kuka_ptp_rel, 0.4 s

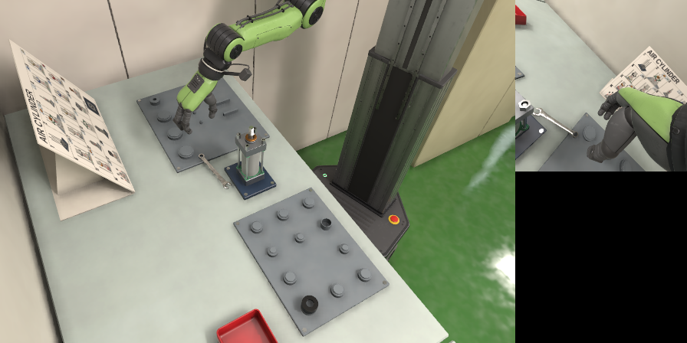R joints 19 11 80 -69 8, 574 -269 136, -11 -8 -99, 98 -19 -10, 60, tips 15 9 125, 23 84 125, 6 84 125, -10 40 66. Torso joints 945. Base. Camera 1082 345 881, -50 -40 -77, -66 75 3

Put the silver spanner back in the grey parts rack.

PTP_REL {A1 -0.35, A2 0.41, A3 -10.77, A4 13.18, A5 4.75}
GRIP(28.5)
SET_thumb({thumb_x -0.1, thumb_y 11.5, thumb_z 0.1})
SET_index({index_x 0.0, index_y -15.3, index_z 0.1})
SET_middle({middle_x 0.0, middle_y -12.3, middle_z 0.1})
